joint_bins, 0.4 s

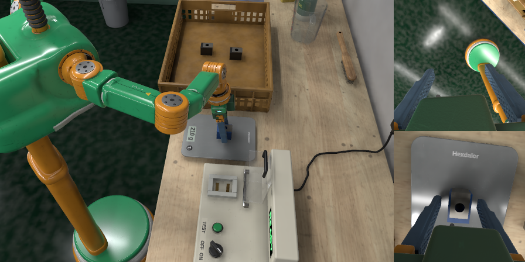R joints 89 72 -100 100 -101 77 -106, 370 -337 42, 10 -12 -99, -70 -72 1, 56. L joints 135 49 -104 80 -64 115 -147, 348 252 289, 0 0 -100, 0 -100 0, 80. Torso joints 855. Camera -112 -825 870, 39 50 -77, 78 -63 -2

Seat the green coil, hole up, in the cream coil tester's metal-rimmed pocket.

142 131 138 133 137 150 125 180 128 128 128 129 128 128 128 255 128
